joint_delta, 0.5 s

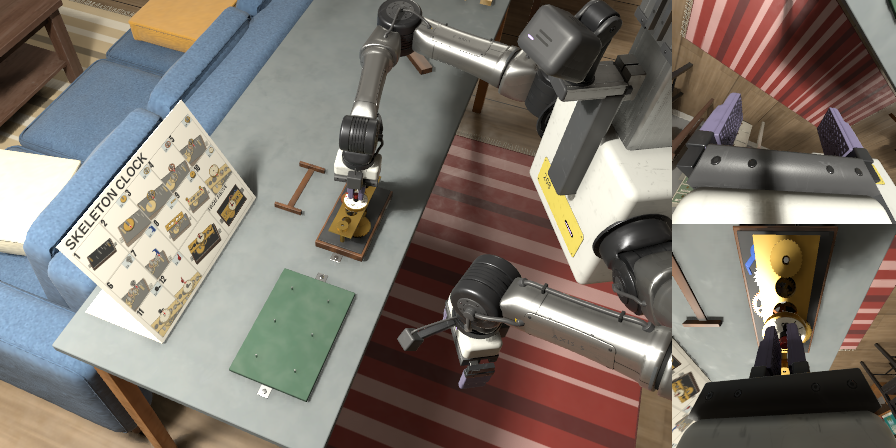R joints 93 45 -98 116 -90 84 0, 464 -180 903, 0 0 -100, -95 32 0, 11. L joints -15 129 26 125 125 -74 44, 377 311 1085, 0 0 -100, 0 -100 0, 94. Torso joints 401. Base. Camera 628 693 1946, -8 -60 -80, -99 13 0

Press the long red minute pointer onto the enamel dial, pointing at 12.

R503500503500504503500490
